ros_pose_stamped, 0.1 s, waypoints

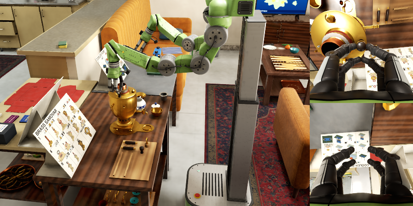R 631 -421 329, 52 -2 -85, 4 100 0, 30, tips 18 -23 147, 18 23 146, -18 23 147, -18 -23 146. L 643 171 293, 0 0 -100, 11 99 0, 20, tips 19 17 147, 18 -19 147, -18 -7 143, -18 7 143. Base. Camera 162 1730 1111, 14 -86 -49, -99 -15 -2
right_pose: {position: {x: 0.6306, y: -0.4212, z: 0.3292}, orientation: {x: 0.022, y: 0.962, z: -0.005, w: 0.270}}
right_gripper: {position: 0.0303}
right_thumb: {thumb_x: 0.0184, thumb_y: -0.0233, thumb_z: 0.1466}
right_index: {index_x: 0.0184, index_y: 0.0229, index_z: 0.1462}
right_middle: {middle_x: -0.0184, middle_y: 0.0232, middle_z: 0.1469}
right_ring: {ring_x: -0.0184, ring_y: -0.0233, ring_z: 0.1463}
left_pose: {position: {x: 0.6430, y: 0.1708, z: 0.2925}, orientation: {x: 0.053, y: 0.999, z: 0.001, w: 0.002}}
left_gripper: {position: 0.0196}
left_thumb: {thumb_x: 0.0190, thumb_y: 0.0169, thumb_z: 0.1465}
left_index: {index_x: 0.0184, index_y: -0.0186, index_z: 0.1468}
left_middle: {middle_x: -0.0184, middle_y: -0.0066, middle_z: 0.1429}
left_ring: {ring_x: -0.0184, ring_y: 0.0069, ring_z: 0.1429}
base: {forward: 0.0000, left: 0.0000, turn_left: 0.000}

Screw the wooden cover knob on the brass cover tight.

right_pose: {position: {x: 0.6300, y: -0.4211, z: 0.3296}, orientation: {x: 0.022, y: 0.963, z: -0.005, w: 0.270}}
right_thumb: {thumb_x: 0.0183, thumb_y: -0.0234, thumb_z: 0.1466}
right_index: {index_x: 0.0184, index_y: 0.0230, index_z: 0.1462}
right_middle: {middle_x: -0.0184, middle_y: 0.0239, middle_z: 0.1468}
right_ring: {ring_x: -0.0184, ring_y: -0.0232, ring_z: 0.1462}
left_pose: {position: {x: 0.6441, y: 0.1700, z: 0.2932}, orientation: {x: 0.058, y: 0.998, z: 0.001, w: 0.003}}
left_gripper: {position: 0.0257}
left_thumb: {thumb_x: 0.0190, thumb_y: 0.0214, thumb_z: 0.1467}
left_index: {index_x: 0.0184, index_y: -0.0216, index_z: 0.1468}
left_middle: {middle_x: -0.0184, middle_y: -0.0104, middle_z: 0.1430}
left_ring: {ring_x: -0.0184, ring_y: 0.0107, ring_z: 0.1430}
base: {forward: 0.0005, left: 0.0000, turn_left: 0.000}
